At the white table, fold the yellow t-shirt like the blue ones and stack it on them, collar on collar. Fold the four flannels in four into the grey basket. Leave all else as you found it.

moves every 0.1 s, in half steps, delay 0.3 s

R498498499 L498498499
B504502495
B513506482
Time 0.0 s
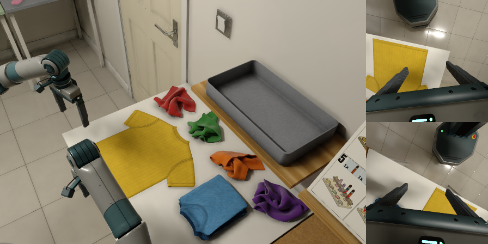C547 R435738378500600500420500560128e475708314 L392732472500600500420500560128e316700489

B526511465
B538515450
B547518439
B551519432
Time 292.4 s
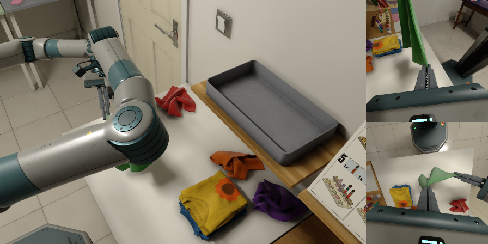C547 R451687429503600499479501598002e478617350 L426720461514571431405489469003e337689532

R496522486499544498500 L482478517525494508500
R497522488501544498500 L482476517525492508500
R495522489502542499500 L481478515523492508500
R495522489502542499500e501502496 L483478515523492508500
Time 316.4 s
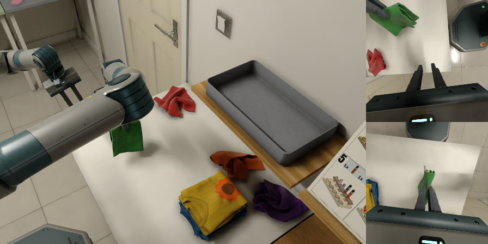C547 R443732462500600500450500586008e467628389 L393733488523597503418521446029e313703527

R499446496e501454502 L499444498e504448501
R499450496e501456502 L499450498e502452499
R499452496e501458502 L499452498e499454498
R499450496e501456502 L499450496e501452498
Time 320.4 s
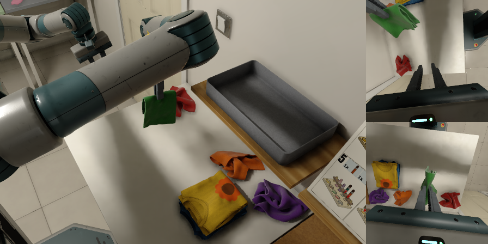C547 R480695463500600500450500586008e504591390 L430696488523597502418521446029e350666527

hold
hold
hold
hold
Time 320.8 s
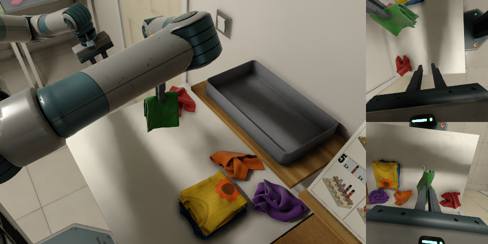C547 R479695463500600500450500586008e504591390 L430696488523597503418521446029e350666528

hold
R499484488
R499468480
R500454471502502499500
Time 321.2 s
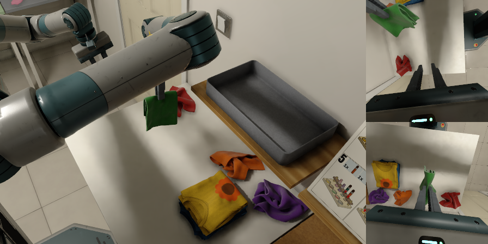C547 R480695463500600500450500586008e504591390 L430696488523597503418521446029e350666527

R503450466
R507448463500504500500
R509446462500504500500
R510442462499504498500
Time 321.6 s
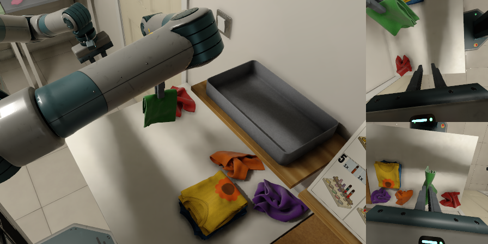C547 R480690460500600501450500587008e505586386 L430696488523597503418521446029e350666527

R510440462
R514438459499504498500e505456457
R515438457500504500500
R519436454500504500500
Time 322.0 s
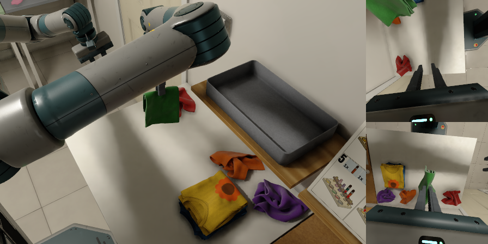C547 R482681454501600501452500588008e507580379 L430696488523597503418521446029e350666527

R521436453500504500500
R522436453500504500500
R524436452501506498500
R526436452
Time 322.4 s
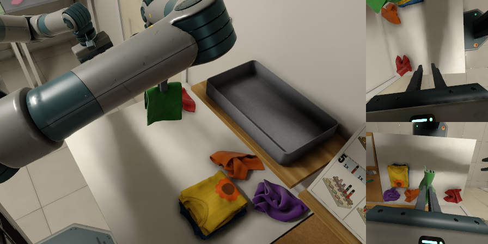C547 R485669446501600501454500589008e508573370 L430696488523597503418521446029e350666528

R528436449501506498500e502464437
R531436446e502468437
R535436445499506498500e499468436
R541436443499510498500e499474434
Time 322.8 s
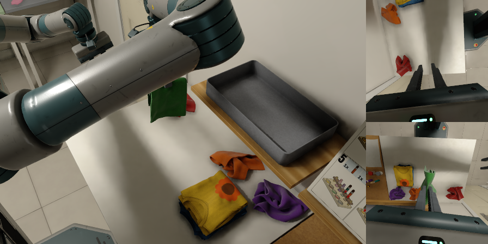C547 R490659438503600502456500590008e509567360 L430696488523597502418521446029e350666528

R549434443501514496500e496474433
R559432443501516496500e495476429
R570432444500518494500
R581432445502518493500
